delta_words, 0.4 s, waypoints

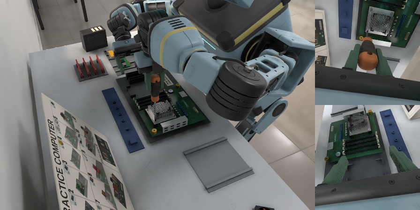R -106 601 904, 33 57 -75, -92 0 -40, 90. L -18 521 681, -1 100 0, 94 0 35, 31. Base. Camera 732, -1 66 75, 100 2 0

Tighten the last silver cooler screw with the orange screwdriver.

R right 0 L down 2 near 1 cw 7 close 31 B500500500
